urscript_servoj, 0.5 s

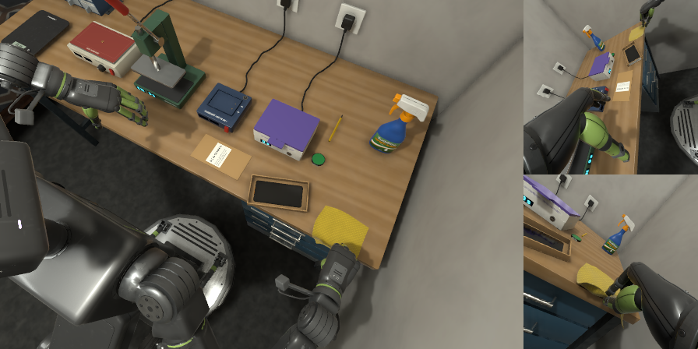R joints -46 38 70 126 79 -53 -12, 307 -515 807, 45 -3 -89, 89 -6 46, 0, tips 15 37 125, 16 52 126, 6 43 65, -10 40 58, -21 39 53. L joints 111 61 -68 133 -69 76 -155, 301 127 970, 2 -1 -100, -57 82 -2, 96, tips 15 12 123, 21 -106 124, 4 -106 125, -13 -107 122, -28 -104 102. Torso joints 221. Camera 143 -374 1545, 33 18 -93, 48 -88 0
servoj([-0.8063, 0.6719, 1.2197, 2.2014, 1.3829, -0.9319, -0.2113]) # right
rq_move(255) # right
set_thumb([0.015, 0.037, 0.125]) # right
set_index([0.016, 0.052, 0.126]) # right
set_middle([0.006, 0.043, 0.065]) # right
set_ring([-0.010, 0.040, 0.058]) # right
set_little([-0.021, 0.039, 0.053]) # right
servoj([1.9429, 1.0674, -1.1801, 2.3211, -1.1991, 1.3337, -2.7081]) # left
rq_move(0) # left
set_thumb([0.015, 0.012, 0.123]) # left
set_index([0.021, -0.106, 0.124]) # left
set_middle([0.004, -0.106, 0.125]) # left
set_ring([-0.013, -0.107, 0.122]) # left
set_little([-0.028, -0.104, 0.102]) # left
set_torso([0.221])

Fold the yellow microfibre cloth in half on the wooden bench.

servoj([-0.7954, 1.1551, 1.2138, 2.0103, 1.3861, -1.4613, 0.1144]) # right
set_thumb([0.015, 0.051, 0.121]) # right
set_index([0.018, 0.041, 0.122]) # right
set_middle([0.006, 0.045, 0.062]) # right
set_ring([-0.010, 0.042, 0.056]) # right
set_little([-0.022, 0.041, 0.051]) # right
servoj([1.9443, 1.0666, -1.1793, 2.3206, -1.1978, 1.3348, -2.7074]) # left
